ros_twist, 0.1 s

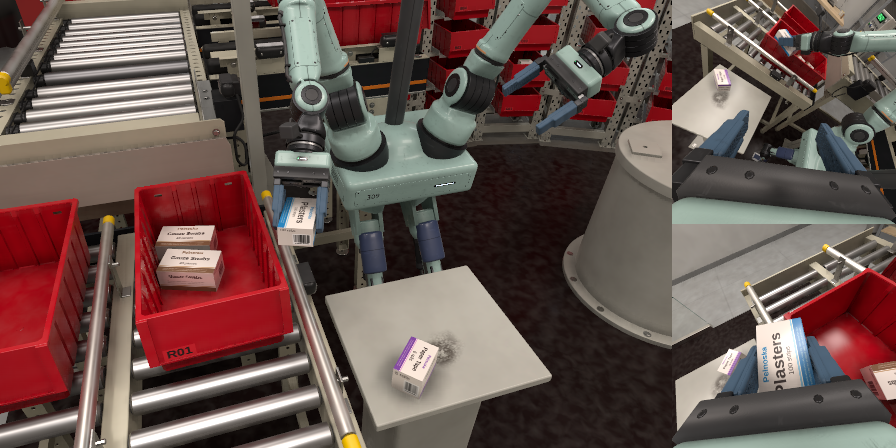R 366 -390 288, 72 -29 -64, -37 -93 0, 62. L 302 67 415, -5 -83 -55, -91 -18 37, 94. Camera 1016 -524 787, -76 24 -60, 29 96 0

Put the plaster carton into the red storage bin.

right_twist: {linear: {x: 0.011, y: -0.091, z: 0.030}, angular: {x: -0.01, y: 0.03, z: 0.12}}
right_gripper: {position: 0.052}
left_twist: {linear: {x: 0.000, y: 0.000, z: 0.000}, angular: {x: 0.00, y: 0.00, z: 0.00}}
left_gripper: {position: 0.094}
